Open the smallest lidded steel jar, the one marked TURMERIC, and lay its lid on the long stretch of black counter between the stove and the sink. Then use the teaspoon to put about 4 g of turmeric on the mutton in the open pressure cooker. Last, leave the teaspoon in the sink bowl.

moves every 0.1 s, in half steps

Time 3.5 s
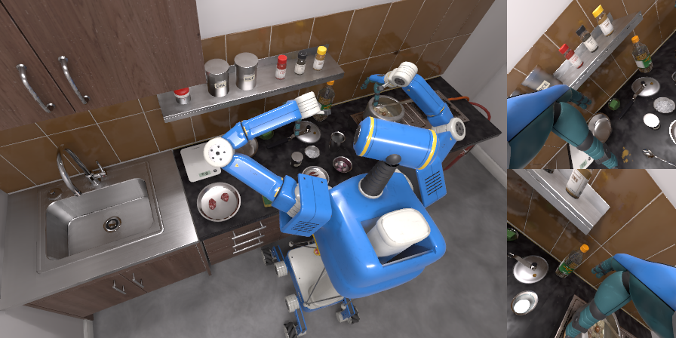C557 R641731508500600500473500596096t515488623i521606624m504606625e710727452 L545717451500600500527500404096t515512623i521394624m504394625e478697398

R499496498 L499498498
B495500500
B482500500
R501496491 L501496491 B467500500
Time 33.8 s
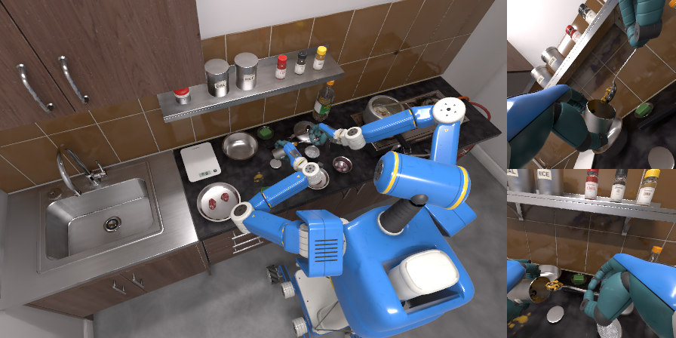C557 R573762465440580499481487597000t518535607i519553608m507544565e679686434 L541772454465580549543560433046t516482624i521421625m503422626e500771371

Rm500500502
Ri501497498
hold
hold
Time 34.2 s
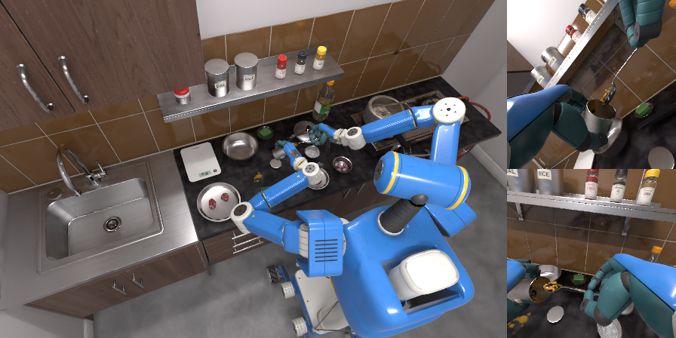C557 R573762465440580499481487597000t518535607i519553609m507544567e679686434 L541772454465580549543560433046t516482624i521421625m503422626e500771371

hold
hold
Rt500503498
Ri500496497
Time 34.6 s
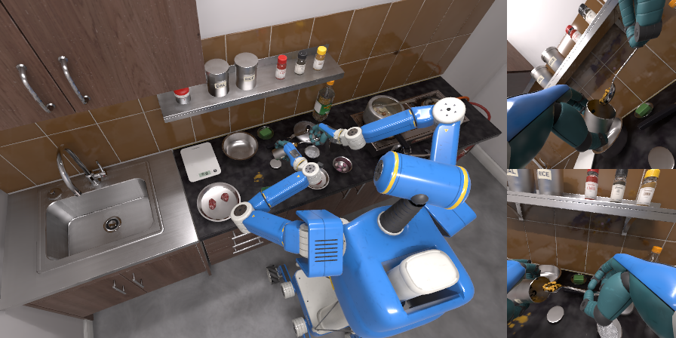C557 R573762465440580499481487597000t518535607i519553609m507544567e679686434 L541772454465580549543560433046t516482624i521421625m503422626e500771371

Rm500500499
R497500497504498500500t500502499i500497498 L501498497500500504500
R486508492515494499500m499500500 L502498499497498514500
R477516490520494497500m500500501 L504500500493498522500
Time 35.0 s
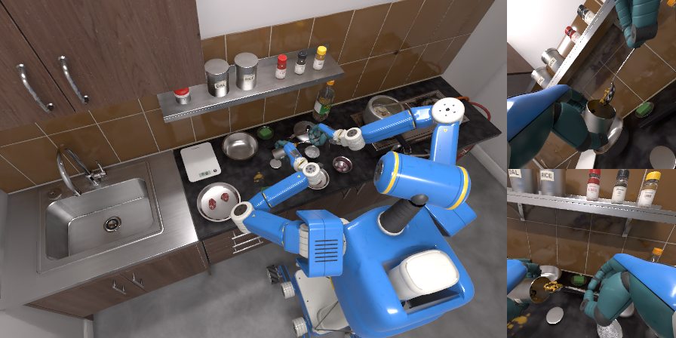C557 R572763465441581501479483596000t518535607i519553609m507544566e678687435 L541772454461579548541561432046t516482624i521421625m503422626e501770372

R468518489514496492500 L505500502492498524500e504482526
R466514490507498491500 L503500501493500522500
R470510488503500492500 L501496497496500517500
R473508487502500495500 L500496496496500512500
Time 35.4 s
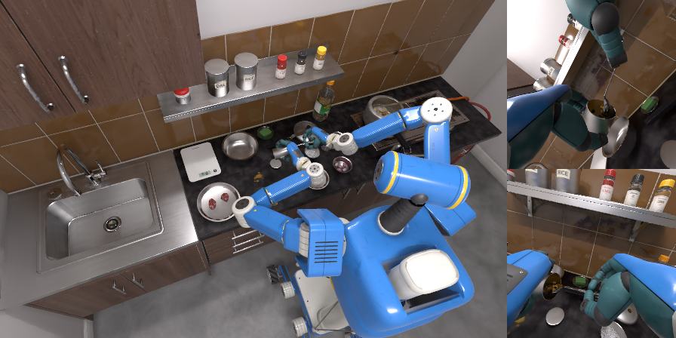C557 R566767464445583506476478595000t518535607i519553609m507544567e669688437 L541772455450574544532563430046t516482624i521421625m503422626e501767376

R474504489 L503496497497500508500
R475504490501500497500 L504498499498500507500
R475504490 L504498499498500507500
R473502491501500497500 L502498499498500507500
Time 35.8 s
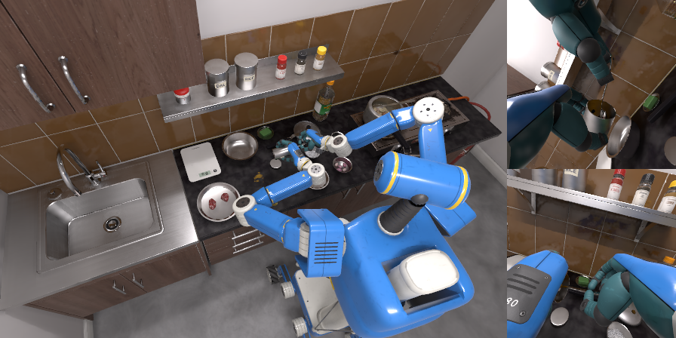C557 R561768462447584506476477594000t518535607i519553609m507544567e663689438 L542772454446572543528564429046t516482624i521421625m503422626e502767377

R474502489 L501496497498500507500
R479502491499500503500e477506502 L501496497497500510500
R492508495497500514500e504528511 L504498499495500519500
R502512499495500521500 L506500500492500524500
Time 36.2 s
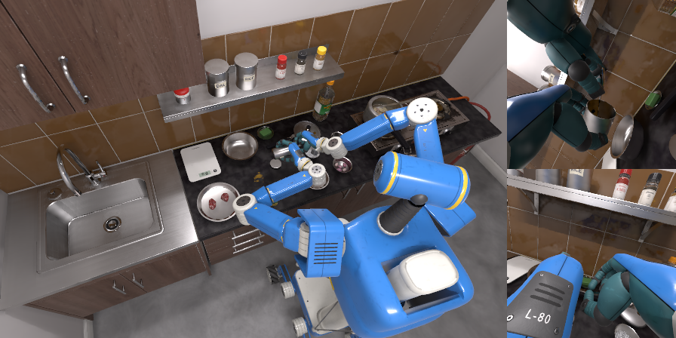C557 R556769461445583506476478594000t518535607i519553609m507544567e659691439 L541772454440569541524564427046t516482624i521421625m503422626e502766379

R508514499493500522500 L507498502494500524500
R502512495495498519500e543582522 L506498500495500519500e508506505
R499510492494498517500e566640526 L506498498496500517500
R497508493496498517500t500503499i501497498e579692517 L503500497495500515500e510514498
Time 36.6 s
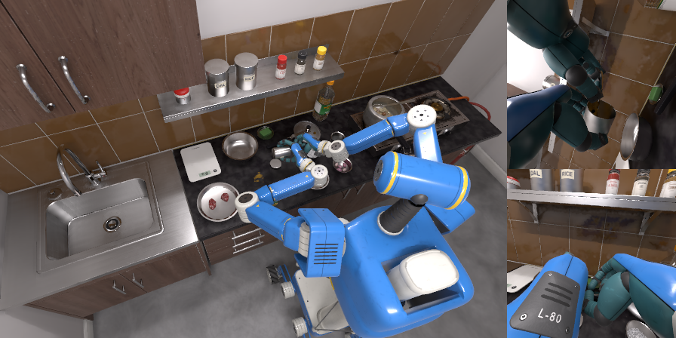C557 R556772460434575502478479595000t518535606i519553609m507544567e668708444 L542773454431561539514564424046t516482624i521421625m503422626e504766381

R501506497498500516500e573718493 L504496500496500517500e510514498
R501506497498498516500t500504498i501496497m500500499e553736465 L504498499495500515500
R501504497498498516500m500500498e525742432 L504498499497500514500e509510501
R509506507497502514500t501505498i501495497m500500497e507712418 L503498497498500511500
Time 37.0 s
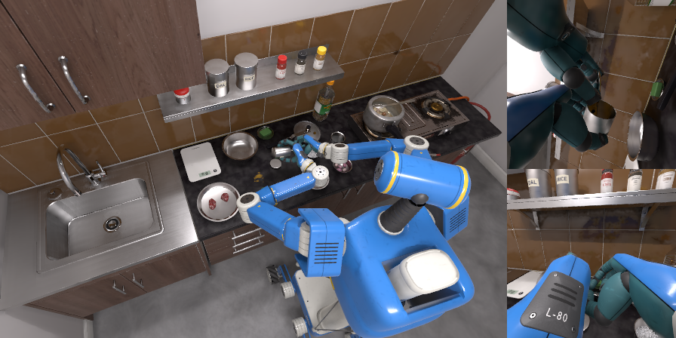C557 R555773459427569499479479595000t518535606i519553608m507544566e679751438 L542772455425555537508563423046t516482624i521421625m503422626e505768380

R512506510e498630439 L503498497498500507500
Rm500501498
R501498497501502502500 L499498498
R501496497t500503499i500496498 L499498498501500497500e501510491
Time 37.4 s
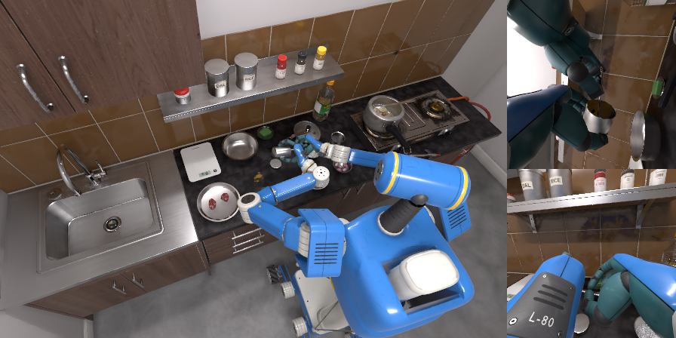C557 R557774461425566500482479596000t518535606i520553608m507545563e679767431 L542772455423553536506562422046t516482624i521421625m503422626e506768381

R506494500501500497500t500502499i500497498m500500502 L499496496504500488500e507528480
R513490501502500495500m500499503 L499494496507500478500e513540472
R515488501502500495500 L499494496509500473500e516546468
R515488501502500495500m500499502 L497494497509500473500e516542468
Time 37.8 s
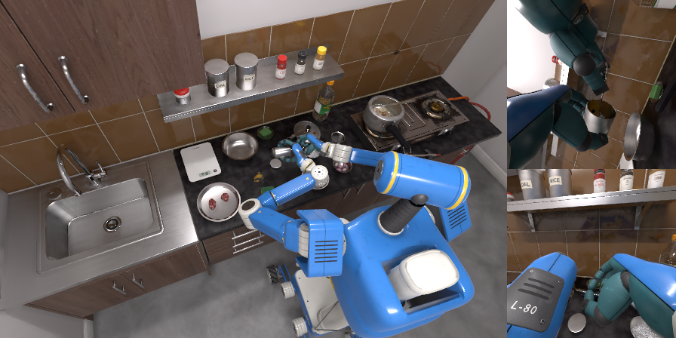C557 R559773461426568501481479596000t518535606i519553609m507544566e681766431 L542772455430560538514564424046t516482624i521421625m503422626e508775376

R513486501 L499494496509500473500
R518484502500500496500 L497494497509500473500
R528480506502500493500 L497494497508500471500
R538476509503500492500 L497494497508500471500
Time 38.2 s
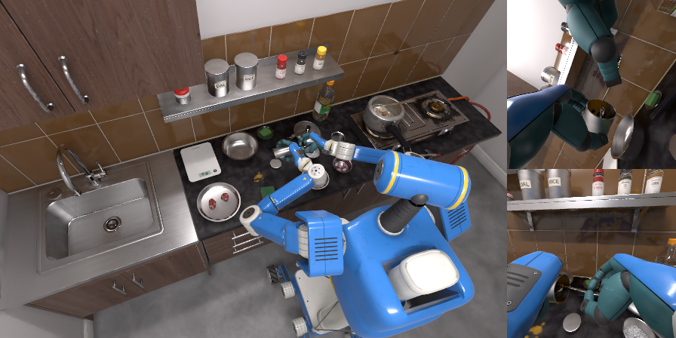C557 R563771462429570501481479596000t518535606i519553609m507544567e683762432 L542772455443571542526564428046t516482624i521421625m503422626e510780372

R543472511503500492500m500500501 L497494497510500470500
R542468508502500493500 L499494496511500472500
R538462509501500491500 L498496494509500473500
R530464506502500493500 L496496495508500476500e499510485
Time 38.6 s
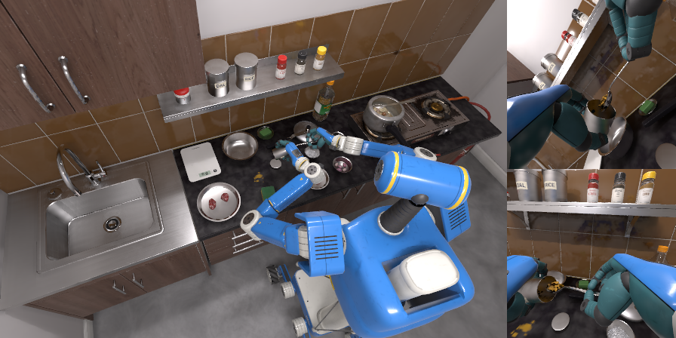C557 R571765465433574502480478595000t518535606i519553609m507544567e690755433 L542772454458578546539562432046t516482624i521421625m503422626e511783368

R518478502
R506490500
L500498500500500500500
hold
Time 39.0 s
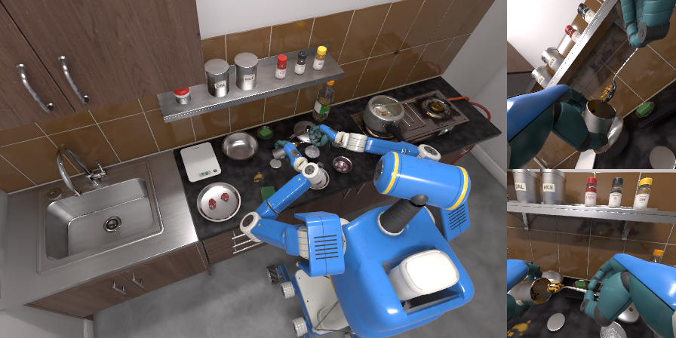C557 R573763465434575503479478595000t518535606i519553609m507544567e692752434 L541772454463580548543560433046t516482624i521421625m503422626e510784367

L501496497
hold
L496498495501500497500
R497494499500496500500 L481504495504500488500
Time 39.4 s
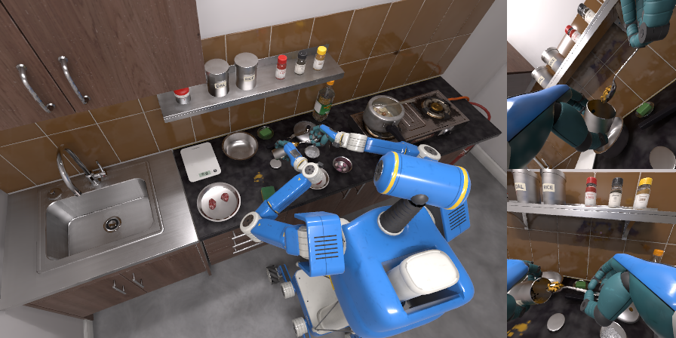C557 R573763465434575503479478595000t518535606i519553609m507544567e692752434 L541772454463580548543560433046t516482624i521421625m503422626e510784367

R496492500499492498500 L467506491507500478500
R494490500499492498500 L469504493509500469500
R496490500499494498500 L483500494512500463500
R497492499500496500500 L492498497513500461500e505516468
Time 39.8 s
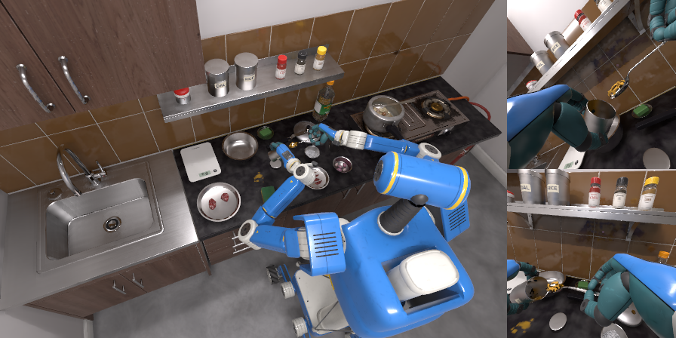C557 R572762466435576499475479594000t518535606i519553609m507544567e692750435 L537774454479583552554554436046t516482624i521421625m503422626e509787359

L497496497511500462500
L496496495511500462500
L496498495513500461500
L494498496513500463500
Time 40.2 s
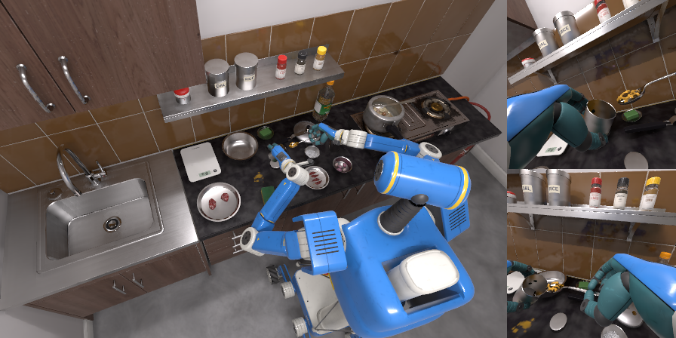C557 R572762466435576499474479594000t518535606i519553609m507544567e692750435 L537774454501581559567543440046t516482624i521421625m503422626e511790353

L494500496511500462500
L497500497511500462500e513516472
L497500497513500461500
L494500496513500463500
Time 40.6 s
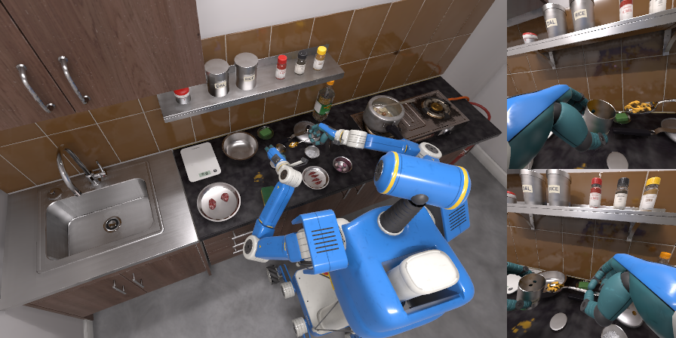C557 R572762466435576499474479594000t518535606i519553609m507544567e692750435 L536774454522573565577528442046t516482624i521421625m503422626e514794346

R501496497 L494500496511500462500
L497500497510500464500
L499500496509500469500
L499500496508500476500
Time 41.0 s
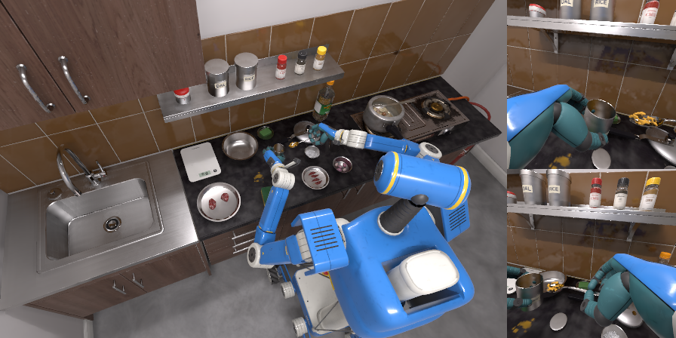C557 R572761466435576499474479594000t518535606i519553609m507544567e692750435 L536774454539561569582512444046t516482624i521421625m503422626e518798341

L499498498
L502496499500500504500
L504496499496500519500
L504494499492500529500
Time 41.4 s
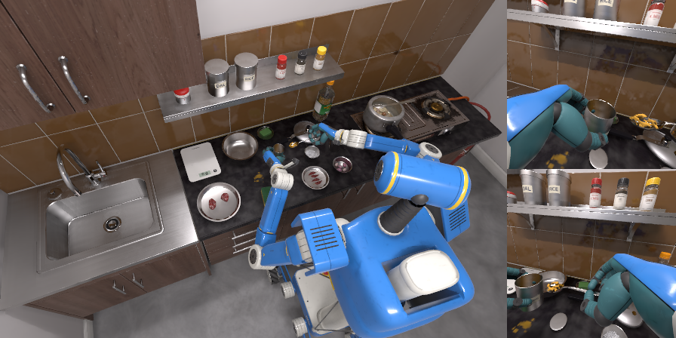C557 R572761466435576499474479594000t518535606i519553609m507544567e692750435 L536774454539560570582512444046t516482624i521421625m503422626e518798341

L506494498490500536500e474482527
L504492500489500538500
L506492500487500539500
L506492500487500539500
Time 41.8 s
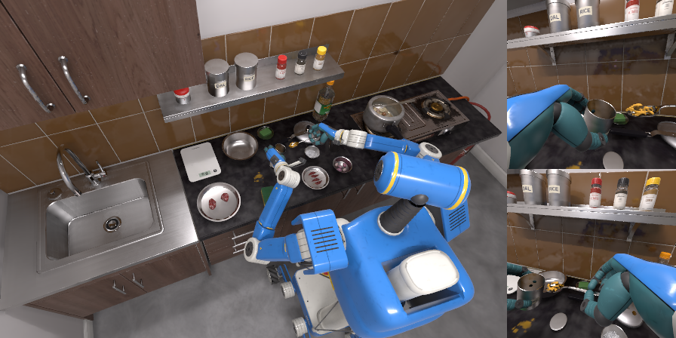C557 R572761466435576499474479594000t518535606i519553609m507544567e692750435 L536774454522573565577528442046t516482624i521421625m503422626e514794346

L506494500489500538500
L506494500489500538500
L506496498489500538500e481476533
L506496500489500538500
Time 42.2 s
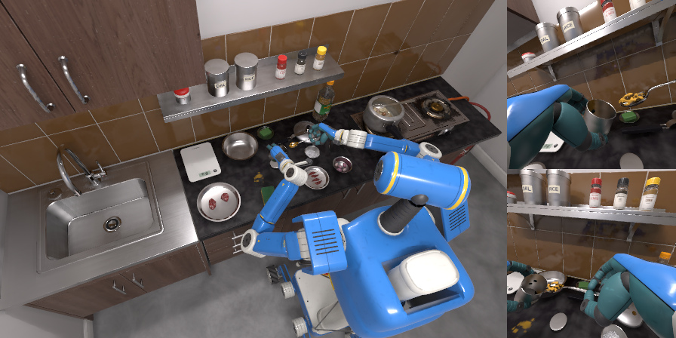C557 R572761466435576499474479594000t518535606i519553609m507544567e692750435 L537774454501581559567543440046t516482624i521421625m503422626e510790353

L506496500489500538500
L506496500489500538500
L506496500489500538500
L506496500490500534500
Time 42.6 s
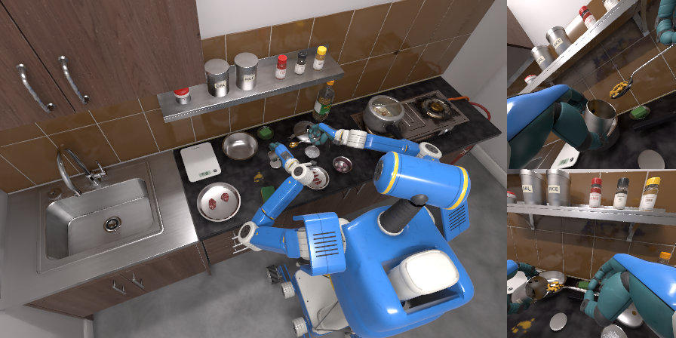C557 R572761466435576499474479594000t518535606i519553609m507544567e692750435 L537774454479582553554555436046t516482624i521421625m503422626e508787359

R499498496502500499500 L506496498490500530500
R487502494502500495500 L504498499493500522500
R475508490503500490500 L504498499496500517500e492486512
R470510488502500489500 L501498497497500510500
